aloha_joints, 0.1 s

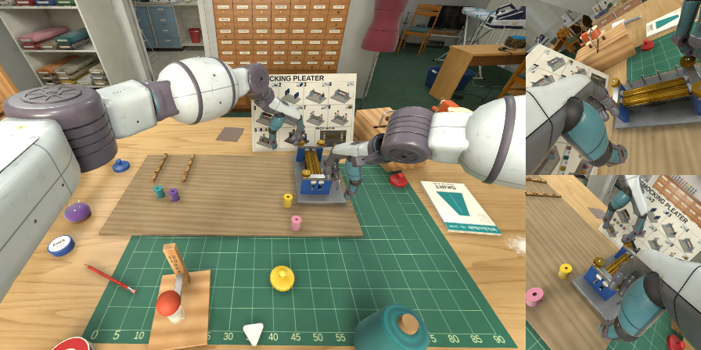R joints 123 61 -114 119 58 -50 54, 679 -219 122, 0 0 -100, 95 31 0, 58, tips 21 18 153, 34 98 155, 8 95 154. L joints 109 16 -94 59 108 -51 -31, 896 -79 122, 0 0 -100, -39 92 0, 57, tips 21 -18 153, 34 -94 155, 9 -96 154. Torso joints 490. Base. Head 0 41. Camera 193 -1 583, 75 0 -66, 0 -100 0
[1.896, 0.279, -1.647, 1.028, 1.890, -0.892, -0.543, 0.48, 0.021, -0.018, 0.153, 0.034, -0.094, 0.155, 0.009, -0.096, 0.154, 2.154, 1.063, -1.986, 2.081, 1.015, -0.864, 0.940, 0.49, 0.021, 0.018, 0.153, 0.034, 0.098, 0.155, 0.008, 0.095, 0.154, 0.490, 0.000, 0.000, 0.000, 0.000, 0.722]

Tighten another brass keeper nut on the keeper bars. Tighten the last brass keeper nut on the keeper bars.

[1.884, 0.232, -1.625, 0.923, 1.907, -0.920, -0.601, 0.51, 0.021, -0.017, 0.153, 0.034, -0.099, 0.155, 0.009, -0.099, 0.155, 2.151, 1.021, -1.986, 2.070, 1.014, -0.867, 0.965, 0.51, 0.021, 0.018, 0.153, 0.034, 0.098, 0.155, 0.009, 0.099, 0.154, 0.490, 0.000, 0.000, 0.000, 0.000, 0.724]
